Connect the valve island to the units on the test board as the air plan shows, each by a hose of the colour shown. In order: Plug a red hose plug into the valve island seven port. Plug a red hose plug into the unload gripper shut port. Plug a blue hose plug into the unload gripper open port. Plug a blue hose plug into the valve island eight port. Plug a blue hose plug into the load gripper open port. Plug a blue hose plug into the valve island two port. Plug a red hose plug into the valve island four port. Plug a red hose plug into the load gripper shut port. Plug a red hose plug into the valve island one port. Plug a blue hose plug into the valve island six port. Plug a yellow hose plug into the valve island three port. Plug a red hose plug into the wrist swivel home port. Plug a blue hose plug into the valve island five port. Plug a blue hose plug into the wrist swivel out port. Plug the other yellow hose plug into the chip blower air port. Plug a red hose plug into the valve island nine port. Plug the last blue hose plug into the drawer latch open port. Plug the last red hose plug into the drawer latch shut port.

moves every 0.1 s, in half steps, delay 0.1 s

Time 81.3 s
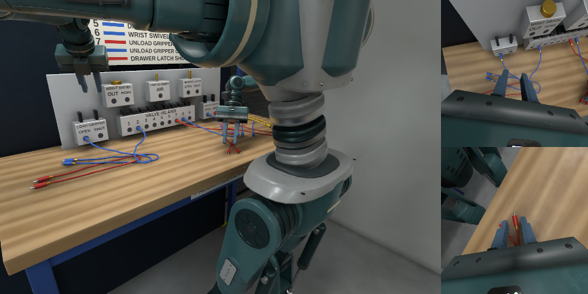C522 R510581449491582443401500515026e586523502 L411531431484583554596501528026e423486326

R500522494
R500514494
R499508499
L500500500
hold
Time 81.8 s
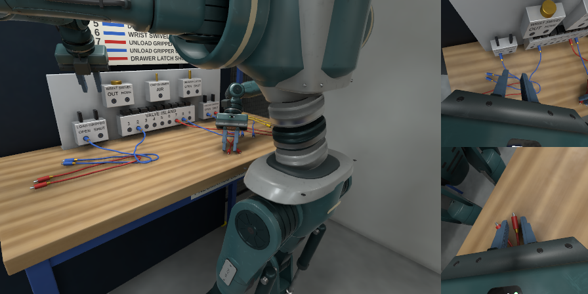C522 R510586448492582443401500515026e585525501 L411531431484583554596501528026e423487326

hold
R500500500501500501474
hold
hold
hold
hold
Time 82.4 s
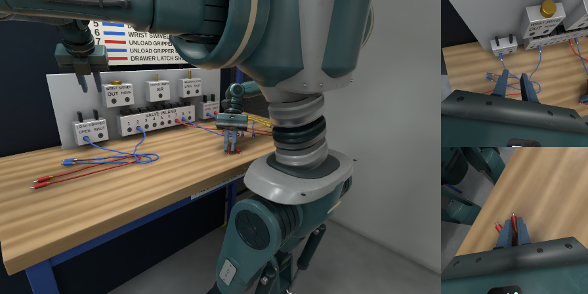C522 R510586448491582444401499515012e585525501 L411531431484583554596501528026e423487326

hold
R500496500499502499500
R500490503
R497480506500506500500
R492466509500516500500
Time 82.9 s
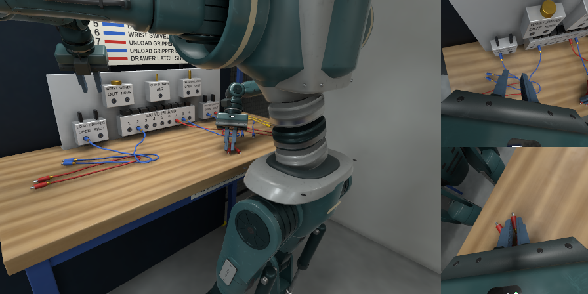C522 R510586448491582443401500516011e585524502 L411531431484583554596501528026e423487326

R484458512500528500500
R468460520500540500500
R452468526500554500500
R435478533500566500500
R425488535500572500500
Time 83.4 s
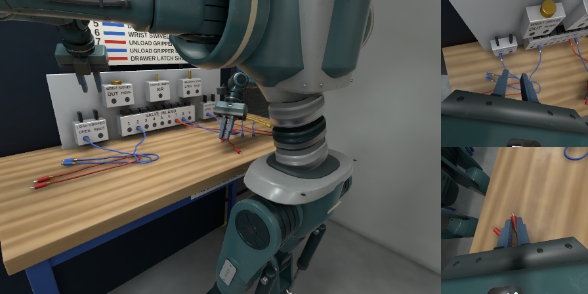C522 R503576453474582449411500545011e589521503 L411531431484583554596501528026e423487326

R420492535500574500500
R420492535500574500500
R421490536501576501500
R421490536501576501500
R420492538500576500500e432534479
